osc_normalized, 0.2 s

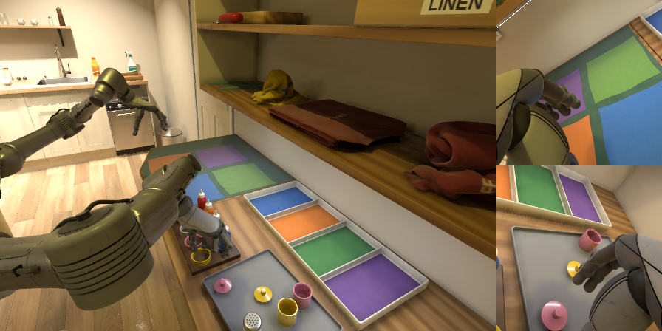R 560 -332 136, 0 1 -100, 65 -76 -1, 67, tips 12 9 134, 26 93 136, 7 93 135, -11 44 71. L 637 244 302, 0 0 -100, -100 0 0, 104, tips 9 10 133, 25 -112 135, 7 -113 135, -11 -113 131. Base. Camera 280 -839 699, 56 69 -46, 78 -62 2

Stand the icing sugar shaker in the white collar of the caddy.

[-0.010, -0.266, -0.018, -0.001, -0.002, 0.027, -0.30, 0.000, 0.000, 0.000, 0.000, 0.000, 0.000, 0.000, 0.000, 0.000, 0.000, 0.000, 0.000, 0.000, -0.002, 0.000, 0.000, 0.000, 0.000, -1.00, 0.000, 0.000, 0.000, 0.000, 0.000, 0.000, 0.000, 0.000, 0.000, 0.000, 0.000, 0.000, 0.000, 0.000, 0.000]
